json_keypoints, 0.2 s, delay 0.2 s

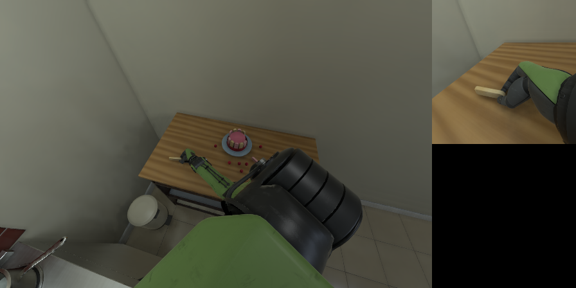R 580 -195 895, 49 46 -74, 69 -72 0, 1, tips 16 34 124, 16 56 126, 6 44 66, -10 42 59. Base. Camera 102 -50 1689, 42 -39 -82, -68 -73 0
{"arm": {"points": [521.5, -250.8, 984.5, 572.4, -187.6, 895.4, 587.2, -203.2, 895.4], "thumb": [15.6, 33.5, 124.4], "index": [16.4, 56.2, 125.8], "middle": [6.4, 43.8, 66.2], "ring": [-10.4, 41.5, 58.9]}, "base": [0.0, 0.0, 0.000]}

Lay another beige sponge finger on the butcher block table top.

{"arm": {"points": [519.9, -252.4, 994.1, 569.1, -187.7, 904.8, 587.1, -206.6, 904.9], "thumb": [15.9, 29.9, 124.7], "index": [16.2, 60.1, 126.3], "middle": [6.3, 43.7, 66.1], "ring": [-10.3, 41.6, 58.9]}}
